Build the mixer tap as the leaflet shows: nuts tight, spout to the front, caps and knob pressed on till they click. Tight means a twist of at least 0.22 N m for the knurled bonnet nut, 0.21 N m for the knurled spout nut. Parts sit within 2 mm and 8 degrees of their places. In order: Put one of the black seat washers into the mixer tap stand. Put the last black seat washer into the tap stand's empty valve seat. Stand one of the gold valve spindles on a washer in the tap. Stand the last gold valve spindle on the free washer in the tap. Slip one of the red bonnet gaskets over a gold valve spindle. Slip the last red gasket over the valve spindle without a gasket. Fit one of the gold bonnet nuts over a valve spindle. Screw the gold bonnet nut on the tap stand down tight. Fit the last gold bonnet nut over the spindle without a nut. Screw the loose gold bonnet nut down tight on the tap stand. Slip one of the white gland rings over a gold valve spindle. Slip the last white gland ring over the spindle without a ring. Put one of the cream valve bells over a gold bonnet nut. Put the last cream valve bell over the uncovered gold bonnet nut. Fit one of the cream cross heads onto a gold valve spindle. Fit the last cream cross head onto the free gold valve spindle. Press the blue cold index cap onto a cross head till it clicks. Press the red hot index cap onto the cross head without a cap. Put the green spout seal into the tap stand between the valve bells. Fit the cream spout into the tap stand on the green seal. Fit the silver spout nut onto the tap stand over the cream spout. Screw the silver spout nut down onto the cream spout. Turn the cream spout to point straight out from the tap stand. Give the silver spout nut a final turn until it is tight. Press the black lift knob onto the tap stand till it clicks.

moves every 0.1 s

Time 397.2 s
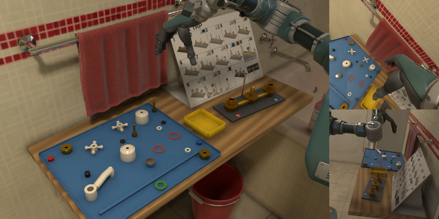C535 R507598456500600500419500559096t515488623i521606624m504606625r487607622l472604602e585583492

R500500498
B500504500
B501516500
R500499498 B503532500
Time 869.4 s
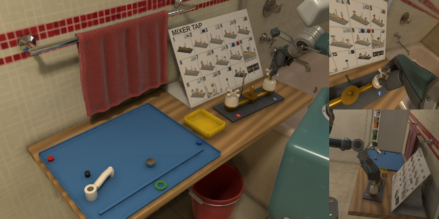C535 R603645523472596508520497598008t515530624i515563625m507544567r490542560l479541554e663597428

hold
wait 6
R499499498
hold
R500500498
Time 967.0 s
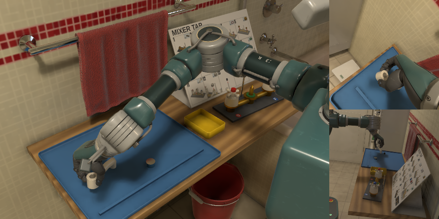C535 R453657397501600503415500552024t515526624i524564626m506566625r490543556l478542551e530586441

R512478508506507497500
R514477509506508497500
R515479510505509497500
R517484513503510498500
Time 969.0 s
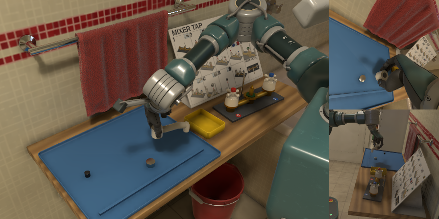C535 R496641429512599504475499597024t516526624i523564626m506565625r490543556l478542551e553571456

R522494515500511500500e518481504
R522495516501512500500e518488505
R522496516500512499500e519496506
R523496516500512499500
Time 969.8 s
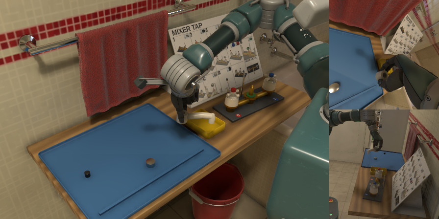C535 R514638443512599501508498600024t516526624i523564626m506565625r490543556l478542551e569564460

R523495514500512499500
R523496515500512499500
R523496515501511500500
R523495515501511500500
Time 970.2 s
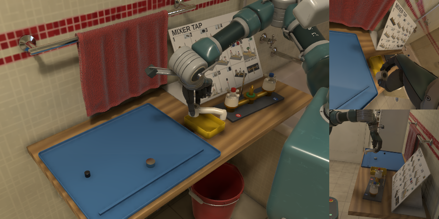C535 R523637449512599499524498597024t516526624i523564626m506565625r490543556l478542551e578564462

R523495515500511499500
R523496517500512499500
R524496520500512500500t502528490
R524497521500511500500
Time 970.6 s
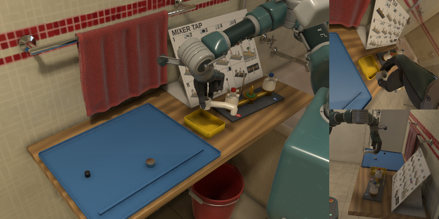C535 R533635457512599496540499592024t515526624i523564626m506565625r490543556l478542551e589566464

R524497522500510500500e529505501
R524498521501510499500
R524498521501510499500
R525498521500510500500
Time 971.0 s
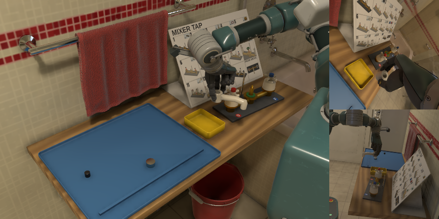C535 R543635466512599495552498585024t515526624i523564626m506565625r490543556l478542551e600568464

R525497523500510500500
R525497523500510500500
R524497522501510499500
R524498522501510499500
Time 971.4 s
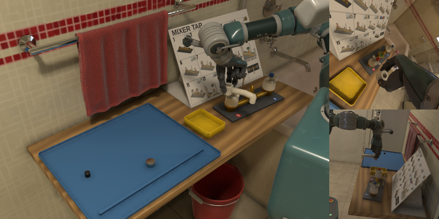C535 R553634476511599493564498577024t515526624i523564626m506565625r490543556l478542551e611573463

R524498522501510500500
R525498522500510500500e521507495
R524497522500511500500
R523497521500510500500
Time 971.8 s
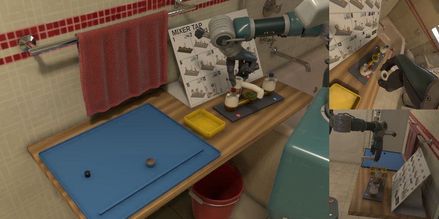C535 R562634485509599491575499567024t515526624i523564626m506565625r490543556l478542551e619576462

R524498522501510499500
R525499525501509499500e514506496
R526501528500508500500
R527504531500507500500
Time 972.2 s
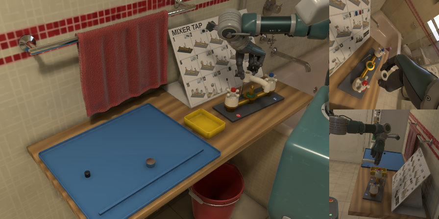C535 R573634496508599490582499557024t515526624i523564626m506565625r490543556l478542551e625579460

R526507532500506500500
R522511529501504499500
R517515522501503500500e504510499
R511519512
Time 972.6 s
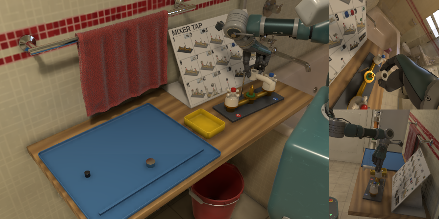C535 R581640508508599490585499552024t515526624i523564626m506565625r490543556l478542551e628582459

R506521504501501500500
R502517500
R501512499
hold
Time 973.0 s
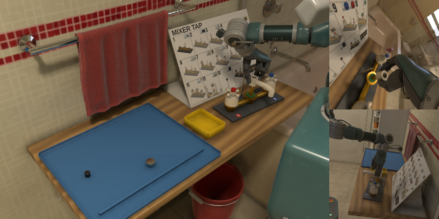C535 R582646509508599490586498552024t515526624i523564626m506565625r490543556l478542551e628584459

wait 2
R500499498
hold
R500499498
hold
Ri499486495
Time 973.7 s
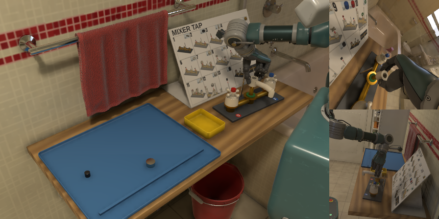C535 R582646508508599490586498552024t515526624i523564626m506565625r490543556l478542551e628584459

hold
hold
hold
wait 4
R500500498499500499500
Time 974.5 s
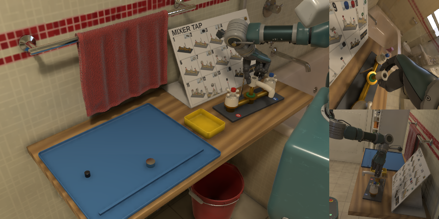C535 R582646508508599490586498552023t515526624i525564625m506565625r490543556l478542551e628584459

R500501499498500499500
R500502499497500498500
R501503500
R501503499498500499500
